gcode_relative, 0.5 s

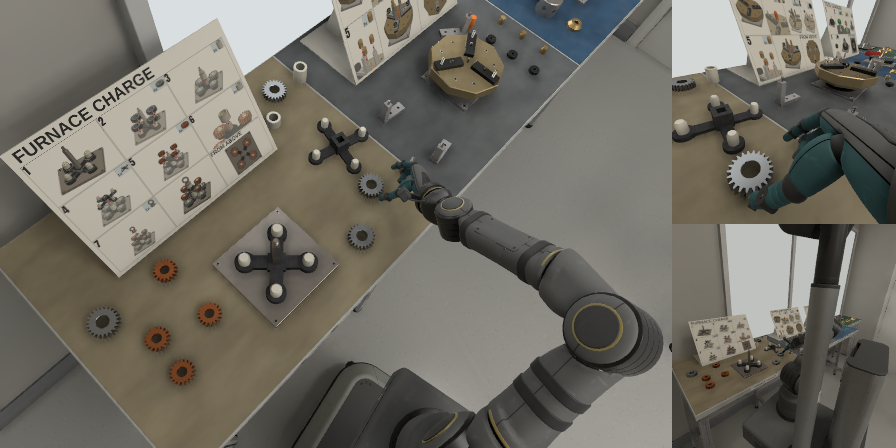R 387 -406 51, 62 13 -78, 21 -98 0, 47, tips 13 -1 105, 13 80 106, 5 36 62. Base. Camera 290 110 912, 14 -39 -91, -83 -55 10

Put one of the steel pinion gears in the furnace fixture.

G91 G1 X29.1 Y7.1 Z-35.8 A0.0 B0.0 C0.0 S46.4
M100 (thumb) -0.9 0.0 -0.3
M100 (index) -0.1 -1.2 0.0
